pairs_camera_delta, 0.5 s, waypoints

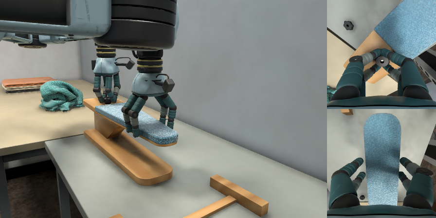R -33 42 649, -1 97 25, -84 13 -53, 77, tips 19 -46 131, 19 47 131, -19 47 131, -19 -47 131. L -181 -34 860, -2 97 26, -21 25 -95, 0, tips 20 5 127, 19 -7 131, -19 -8 129, -19 11 130. Base. Camera 1115, 1 -97 -25

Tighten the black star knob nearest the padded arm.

R: position x=+0 y=+0 z=-1 grip=-1 thumb thumb_x=+0 thumb_y=+0 thumb_z=-1 index index_x=+0 index_y=+0 index_z=+0 middle middle_x=+0 middle_y=+0 middle_z=+0 ring ring_x=+0 ring_y=+0 ring_z=+0 | L: position x=-2 y=-2 z=-1 rotation rx=-0.8 ry=+17.0 rz=+4.4 thumb thumb_x=-2 thumb_y=-15 thumb_z=-10 index index_x=+0 index_y=+33 index_z=-25 middle middle_x=+0 middle_y=+30 middle_z=-20 ring ring_x=+0 ring_y=-34 ring_z=-22 | base forward=+0 left=+0 turn_left=+0.0
